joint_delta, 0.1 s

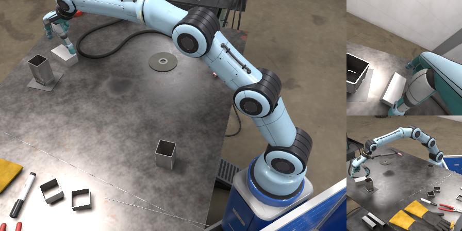R joints -33 36 9 52 -11 47 18, 1010 490 941, 0 0 -100, 94 35 0, 83, tips 18 -13 147, 18 124 148, 7 52 90, -12 46 84, -26 47 74. Camera -90 616 1723, 56 -32 -76, -49 -87 0

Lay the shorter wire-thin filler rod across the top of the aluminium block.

R500501497497501505498497t500504501i500497501m500500500r500501494l501500497
